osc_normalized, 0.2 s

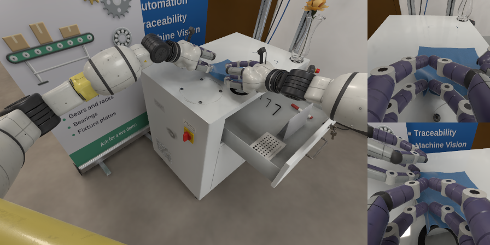R 990 39 922, 66 67 -34, 71 -71 0, 0, tips 29 -11 235, 29 10 236, -29 12 236, -29 -13 236. L 1057 162 930, 74 -51 -44, -57 -82 0, 0, tips 29 9 235, 29 -11 236, -29 -14 236, -29 12 236. Camera 149 23 1403, 67 20 -71, 29 -96 0

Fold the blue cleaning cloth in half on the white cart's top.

[-0.078, 0.017, 0.176, 0.000, 0.000, 0.000, 0.99, 0.000, 0.050, -0.024, 0.000, -0.071, -0.039, 0.000, -0.067, -0.039, 0.000, 0.069, -0.036, -0.033, -0.018, 0.225, 0.090, 0.135, 0.003, 1.00, 0.000, -0.033, -0.017, 0.000, 0.049, -0.026, 0.000, 0.045, -0.027, 0.000, -0.047, -0.027]
